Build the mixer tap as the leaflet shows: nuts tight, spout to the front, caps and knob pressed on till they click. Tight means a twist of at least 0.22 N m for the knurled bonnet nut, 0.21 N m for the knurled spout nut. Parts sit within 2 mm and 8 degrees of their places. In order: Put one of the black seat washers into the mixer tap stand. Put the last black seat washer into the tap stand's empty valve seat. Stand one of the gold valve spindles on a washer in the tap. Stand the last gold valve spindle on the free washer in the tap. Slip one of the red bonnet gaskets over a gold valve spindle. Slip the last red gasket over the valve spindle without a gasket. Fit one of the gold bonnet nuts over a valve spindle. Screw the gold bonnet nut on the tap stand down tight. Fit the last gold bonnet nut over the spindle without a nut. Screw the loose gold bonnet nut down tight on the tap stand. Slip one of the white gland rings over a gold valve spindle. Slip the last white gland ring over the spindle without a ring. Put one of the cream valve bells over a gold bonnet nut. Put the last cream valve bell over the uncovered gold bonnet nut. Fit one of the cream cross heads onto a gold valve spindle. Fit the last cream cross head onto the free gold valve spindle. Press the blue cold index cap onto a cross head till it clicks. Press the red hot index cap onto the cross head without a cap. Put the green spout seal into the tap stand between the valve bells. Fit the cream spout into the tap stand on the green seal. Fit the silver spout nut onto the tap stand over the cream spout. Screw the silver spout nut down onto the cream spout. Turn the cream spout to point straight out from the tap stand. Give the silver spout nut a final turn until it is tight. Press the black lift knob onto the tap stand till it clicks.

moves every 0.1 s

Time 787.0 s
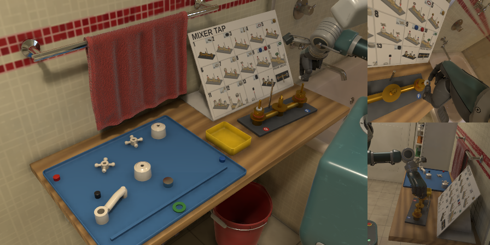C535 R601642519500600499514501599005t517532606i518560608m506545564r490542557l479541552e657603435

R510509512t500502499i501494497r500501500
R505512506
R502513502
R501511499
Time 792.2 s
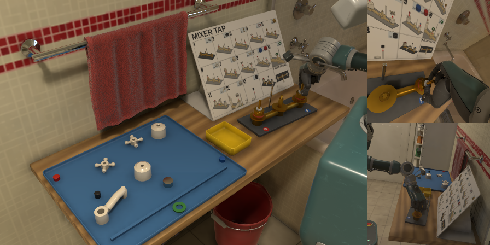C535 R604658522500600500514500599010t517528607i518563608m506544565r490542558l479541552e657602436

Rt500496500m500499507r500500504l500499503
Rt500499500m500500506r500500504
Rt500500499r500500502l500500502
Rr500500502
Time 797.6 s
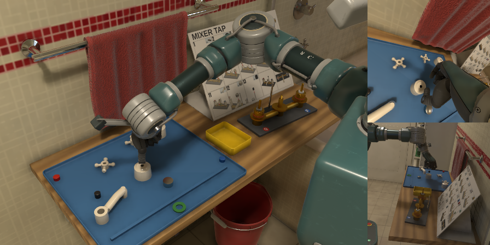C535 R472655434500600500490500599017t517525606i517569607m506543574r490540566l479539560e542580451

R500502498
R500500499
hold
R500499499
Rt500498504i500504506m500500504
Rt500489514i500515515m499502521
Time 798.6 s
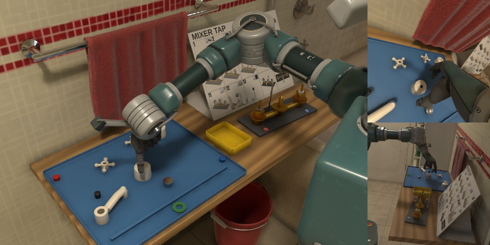C535 R472655434500600500490500599087t518493625i522603625m505588626r490540566l479539560e541580451

Rt497494498i502503499m501518499
Rm500509499
hold
hold
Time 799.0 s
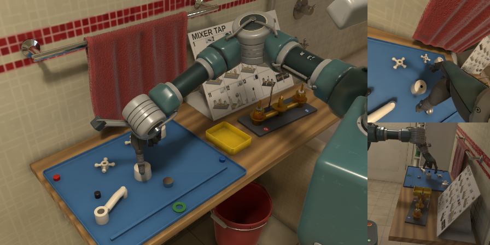C535 R472655434500600500490500599096t515488623i524606624m506606625r490540566l479539560e541580451

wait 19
R500501498t500502501i500498501m500498500
R500502498t500508502i500493502m500497500
R500505498i500492501m500495500
R500507498t500508501i500492501m500493500
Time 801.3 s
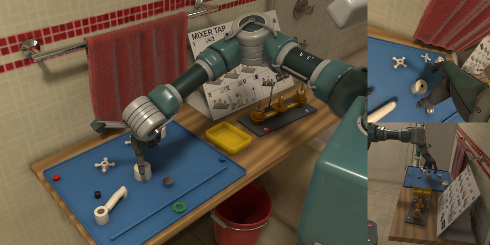C535 R472657434500600500490500599091t516495625i524598626m506602625r490540566l479539560e541581450

R500509498m500489500
R500509498t499506500i500494500m500488500
R500510498t500509500i500490500m500489500
R500511498t500503500i500499500m501500500r500500499l500500499
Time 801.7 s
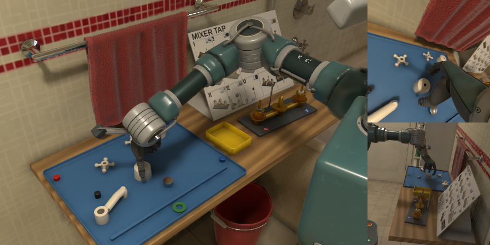C535 R472661433500600500490500599071t515503625i524590626m506589625r490540566l479539560e540583450

R500511498t500499500i500501500m500499500r500501500l500501500
R500510499t500503500i500497500m500495500r500501500l500501500
R500509499t500503500i500495500m500495500r500500501l500500501
R501508499i500497500m500495500
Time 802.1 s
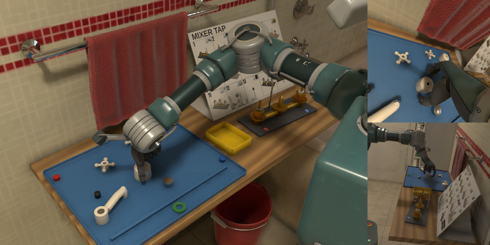C535 R472665433500600500490500599067t515505625i524588626m506586625r490540566l479539560e540586450

R501506498t500503500i500497500l500499500
R501503498
R500501498t500503500
Rt500503500i500498500
Rt500502500i500500499m500498500r500500499
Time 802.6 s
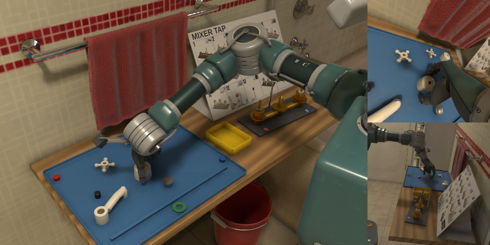C535 R472667433500600500490500599061t515509625i524585626m506584625r490540567l479539560e539587449

Rt500500499m500501500
Rt500501500i500500499m500498500
Ri500497500m500498500
Rt500505500i500494501m500495500
Rm500495500
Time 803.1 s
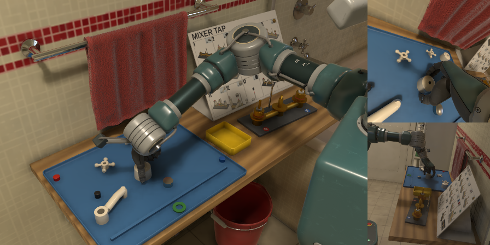C535 R472667433500600500490500599054t515511625i524581625m506580625r490540566l479539560e539587449

Rt500504500i500495500m500495500
Rt500504500i500495500m500495500
Rt500504500i500495500m500495500
Rt500504500i500495500m500495500
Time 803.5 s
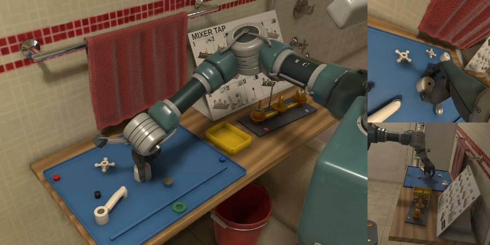C535 R472667433500600500490500599043t515516624i524575626m506574625r490540566l479539560e539587449

Rt500504500i500494500m500495500
Rt499500500i500494500m500499500
Rt500503499i500499499m500499499
Rt500509499i500498499m500497499r500500498l500501498
Rt501513498i499497499m500495498r500500497l501500497
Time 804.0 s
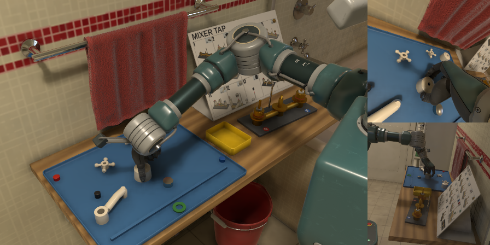C535 R472667433500600500490500599041t515516624i524573625m506572625r490540565l478539559e539587449

Ri499495499r500500497l501501497
Ri499494499m500494498r500500497l501501497
Rr500500497
Rr500500497l500500498
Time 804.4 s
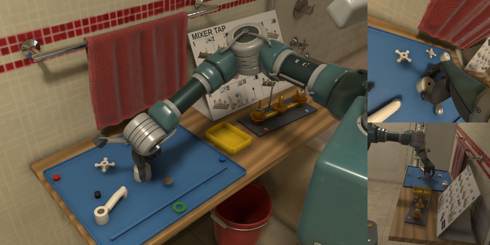C535 R472667433500600500490500599040t515518624i524573625m506572625r490540561l479540555e539587449

Rr500500497l500500498
hold
Rm500495499r500501497l500501498
hold
hold
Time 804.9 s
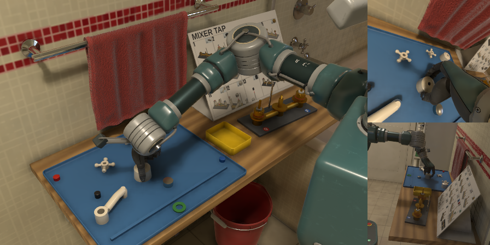C535 R472667433500600500490500599040t515518624i524573625m506572625r490541557l478541552e539587449

Rr500501499l500501499
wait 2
Rr499501499l500500499
hold
R500498499
R500494499
R501488499
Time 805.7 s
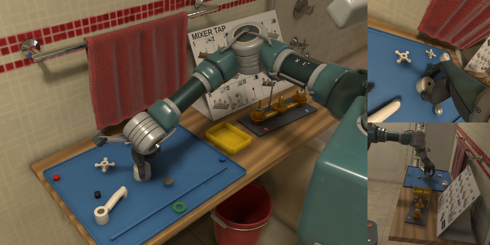C535 R472665433500600500490500599040t515518624i524573625m506572625r490542556l478542551e539586449

R502481499
R505476501
R511472505
R521472510
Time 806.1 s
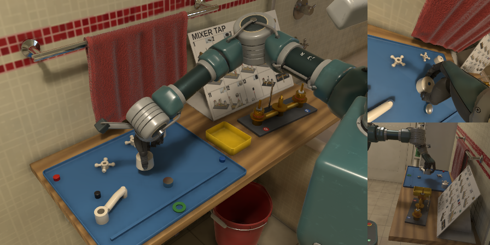C535 R475656435500600500490500599040t515518624i524573625m506572625r490542556l478542551e543581451

R530473514
R535476516
R536477517
R535479518
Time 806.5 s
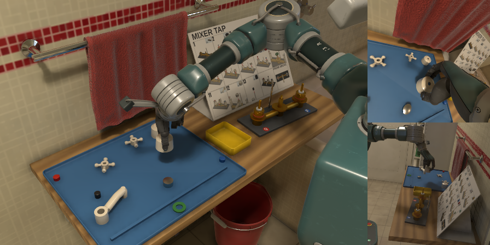C535 R489646442499600500490500599040t515518624i524573625m506572625r490542556l478542551e557575459

R535484520
R537489521
R538493523
R538494524
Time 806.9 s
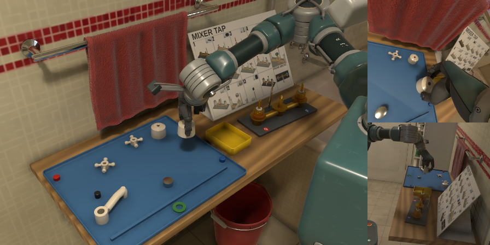C535 R504642451499600500490500599040t515518624i524573625m506572625r490542556l478542551e575573464

R537496524e549501506
R536496524e549502504
R536496524e550505502
R537496525500500499500t502511498r500501500
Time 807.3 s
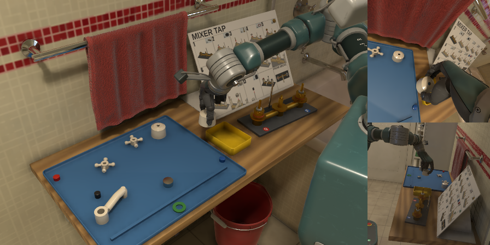C535 R519641462500600500490500599040t515518624i524573625m506572625r490542556l478542551e595574466

R537496524
R538495524
R538495525
R539495525
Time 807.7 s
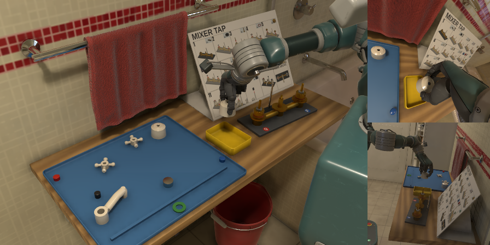C535 R534639472500600500490500599039t516518624i524573625m506572625r490543556l478542551e616579464

R539496524
R538496523
R536495525
R534496527
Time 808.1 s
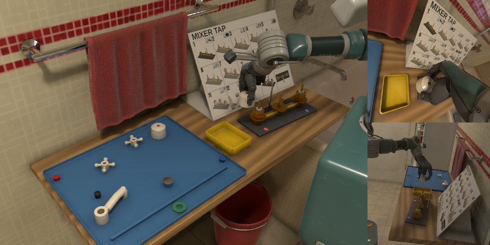C535 R550637483500600500489500599039t516518624i524573625m506572625r490543556l478542551e634587456

R533499529
R530503527t500510498e525519482
R522507522
R513513514
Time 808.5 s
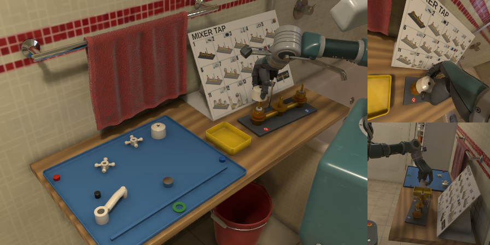C535 R560639493500600500490500599039t516518624i524573625m506572625r490543556l478542551e644594450

R506517507
R502520502
R500518500
R500514498
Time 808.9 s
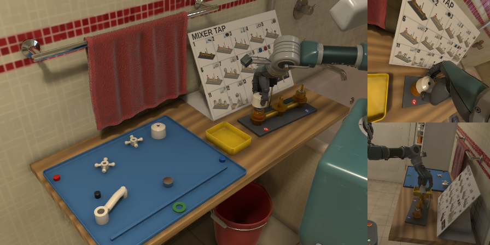C535 R561647495501600500490500599039t516518624i524573625m506572625r490543556l478542551e645594449

R500509498
R500505498
hold
hold
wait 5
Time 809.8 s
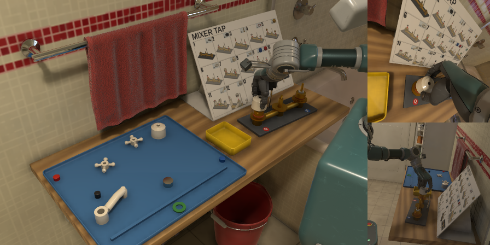C535 R561649495500600500490500599039t516518624i524573625m506572625r490543556l478542551e645594449

Rt499510499
hold
R501499498
hold
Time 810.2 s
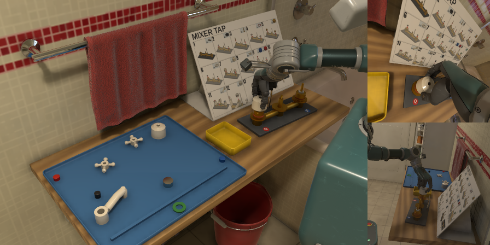C535 R561649495500600500490500599039t515518624i523572625m506572625r490543556l478542551e645594449

R501500499
R501501499
R501502499
R501502499t502511498
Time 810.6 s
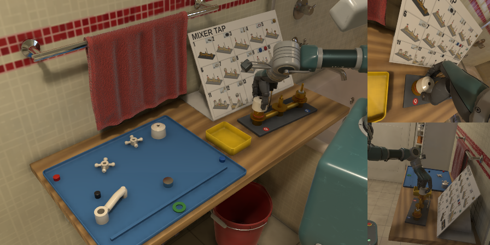C535 R562650495500600500490500599039t515518624i523572625m506572625r490543556l478542551e645594449

R500503499
R500503499
R500502499
R500502498
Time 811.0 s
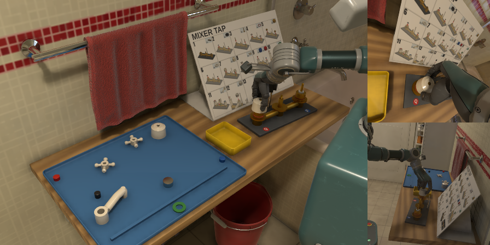C535 R562652495500600500490500599039t516518624i523573625m506572625r490543556l478542551e645594449

hold
R500501498
hold
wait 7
R500500499
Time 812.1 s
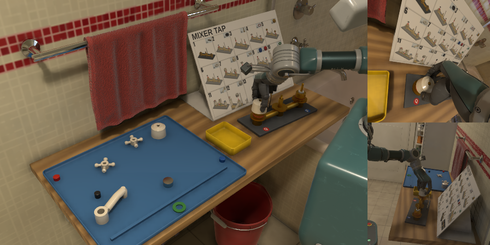C535 R562652495500600500490500599039t516518624i523573625m506572625r490543556l478542551e645594449

R500501499
R500503498
R500505498
R500505498
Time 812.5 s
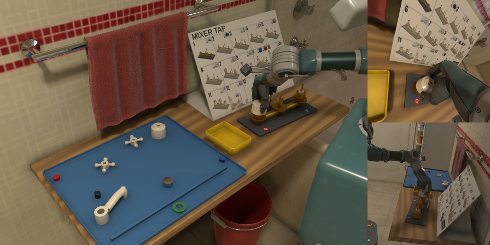C535 R562654495500600500490500599039t516518624i523573625m506572625r490543556l478542551e645594449

R500505499
R500505499
R500505498
R500504498
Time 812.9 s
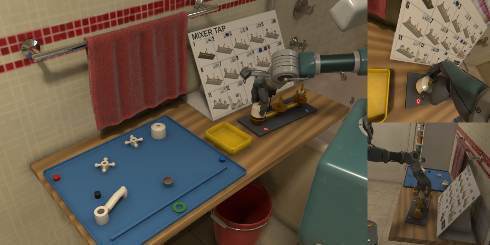C535 R562656495500600500490500599039t516518624i523573625m506572625r490543556l478542551e644594449

R500503498
R500502499
hold
hold
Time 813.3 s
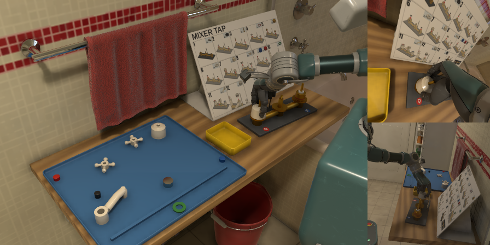C535 R562657495500600500490500599039t516518624i523573625m506572625r490543556l478542551e644594450

R500500498
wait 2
Rt500508499i500496499
Rt500503500i500498500m500498500
Rt500499500i500501500m500501500
Rt500499500
Rt500498500i500502500m500502500
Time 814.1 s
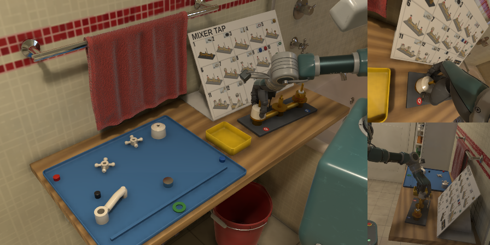C535 R562657494500600500490500599043t515516624i524574625m506574625r490543556l478542551e644594450

Rt500498500i500502500m500502500
Rt500495500i500506500m500507500r500500501l500500501
R500499499t500493500i500509500m500510500r500498503l500499504
Rt500495500m500508500r500497504l501497504
Rr500500504l501499504
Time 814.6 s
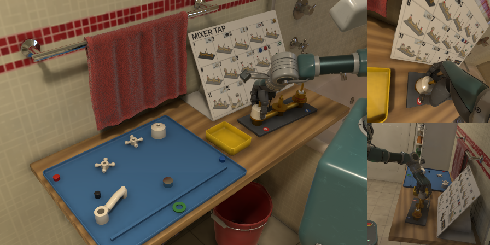C535 R562658494500600500490500599058t515510624i524583625m506583625r490541559l478540554e644594450

Rr500499503
Rr500500502l500500502
Rr500500502l500500502
Rr500500502
Rr500500502l500500502
Rr500500502
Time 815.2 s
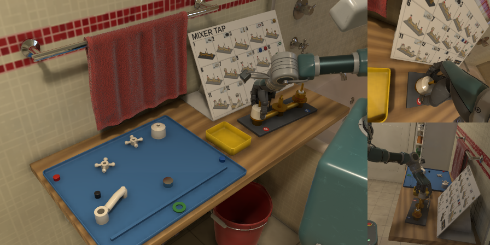C535 R562657494500600500490500599060t515509624i524584625m506584625r490541564l478540558e644594450

Rr500500502
Rl501500501
hold
Rr500499501
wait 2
R500496499
R500491499l500499500
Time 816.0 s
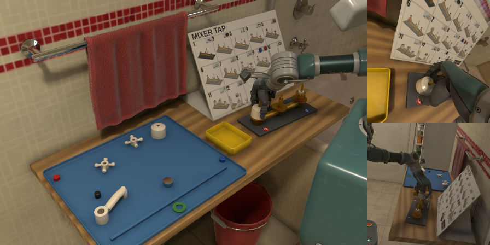C535 R562657495500600500490500599060t515509624i524584625m506584625r490540566l479540559e644594450

R501483499
R501477498
R497471497500501500500
R490469494500502500500
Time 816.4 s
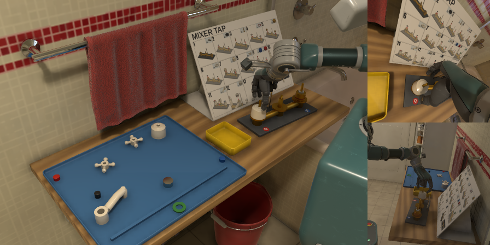C535 R561647494500600500491500600060t515509624i524584625m506584625r490540566l479539559e645594449

R480473491500504500500
R471479487500506500500
R465486485500508501500e466481522
R463491485501508502500e463479520
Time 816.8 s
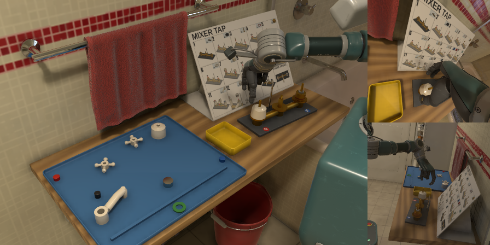C535 R549639489499600500499500600060t515509624i524584625m506584625r490540566l479539559e635589456

R464497485501508503500
R465501485501508504500
R465503484500508505500
R465503485501508506500
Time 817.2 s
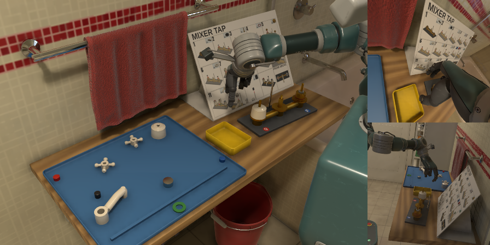C535 R534640484493600502511499599060t515509624i524584625m506584625r490540566l479539559e619582463

R466503485501508506500e462490509
R466503485501508505500
R465503484501508505500
R464504484501508505500
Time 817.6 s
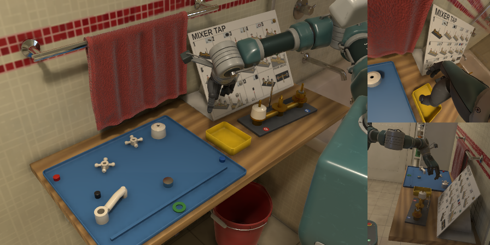C535 R520642478486599504522499597060t515509624i524584625m506584625r490540566l479539559e603579466

R463504484501508506500
R464504485501508506500
R463505489501507505500
R462507495501505503500
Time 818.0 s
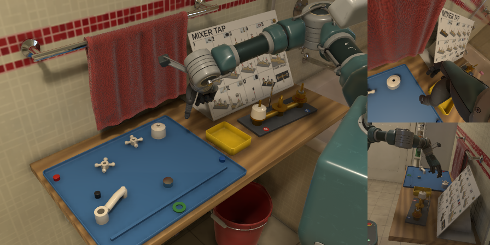C535 R504644474480598507533500594060t515509624i524584625m506584625r490540566l479539559e586578467

R460510503500503502500e461502495
R459512510
R461513513
R464514513
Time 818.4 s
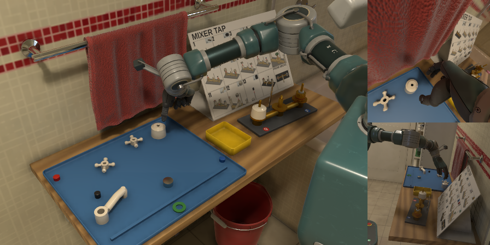C535 R488649478479598507534500594060t515509624i524584625m506584625r490540566l479539559e570580464

R473515510
R483516506
R493514502
R498510501
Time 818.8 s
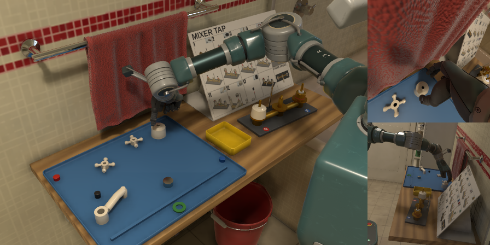C535 R481655481479598507534500594060t515509624i524584625m506584625r490540566l479539559e562584462

R500506499
hold
hold
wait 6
R500500499
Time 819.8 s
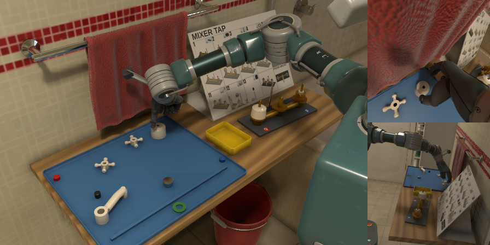C535 R481657481479597508534500594060t515509624i524584625m506584625r490540566l479539559e562585462

R500502499
R500506498
R500508498
R500510498
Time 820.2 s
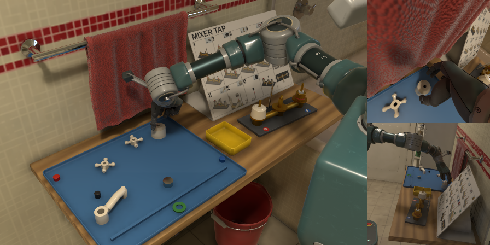C535 R481659481479597508534500594060t515509624i524584625m506584625r490540566l479539559e561586462

R500511498
R500512498
R500511498
R501510499
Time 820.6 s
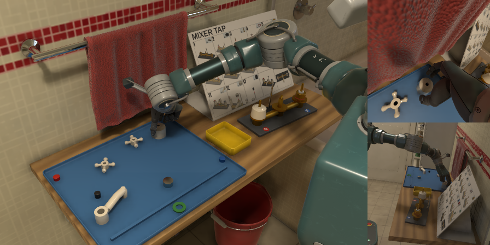C535 R481664480479597508534500594060t515509624i524584625m506584625r490540566l479539559e560588461

R501509499
R500506499
R500503499
R500501499
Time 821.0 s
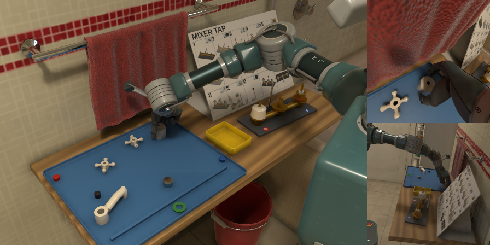C535 R481667480479597508534500594060t515509624i524584625m506584625r490540566l479539559e559590461

hold
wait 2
Rt500506500i500495500m500495500
hold
Ri500495500m500495500
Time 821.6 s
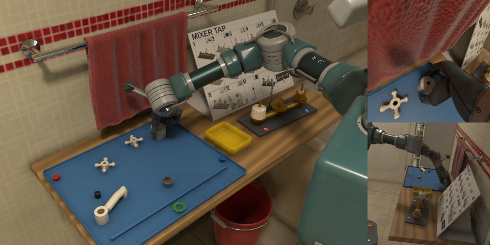C535 R481667480479597508534500594052t515513624i524580625m506580625r490540566l479539559e559590461

Rt500504500i500495500m500495500
Rt500504500i500495500m500495500
Ri500495500m500495500
Rt500504500i500495500m500495500
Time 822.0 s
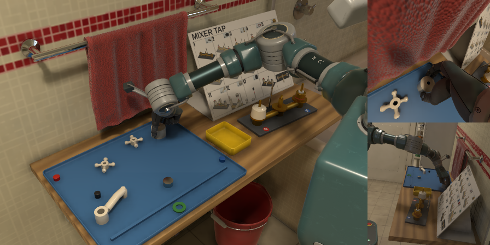C535 R481667480479597508534500594043t515517624i524575625m506575625r490540566l479539559e559590461

Rt500499500i500495500m500499500
Rt500502500i500499500m500499500
Rt500507499i499498499m500498499r500501499l500501499
Rt501512498i499497499m500495498r500500497l501500497
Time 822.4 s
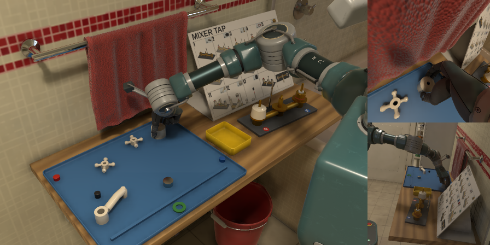C535 R481667480479597508534500594041t515517624i524573625m506573625r490540566l479539559e559590461

Rt501512498i499496499
Rt501512498i500494499m500494498r500500497l501500497
Rm500494499r500500497l501500497
Rt500511499r500500497
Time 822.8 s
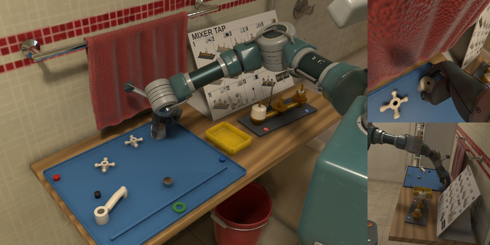C535 R481667480479597508534500594040t515518624i524573625m506573625r490540562l480539555e559590461

Rr500500497l500500498
hold
Rr500501497l500501498
hold
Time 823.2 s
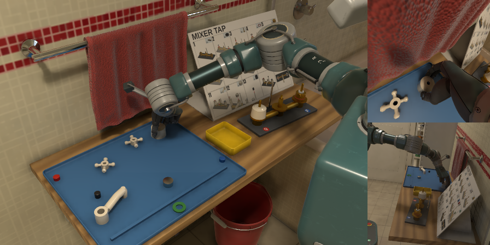C535 R481667480479597507534500594040t515518624i524573625m506573625r490540559l479540553e559590461

hold
Rr500501498l500501499
hold
R500498499
R500494498t501511498r499502499l500501499
R501487498
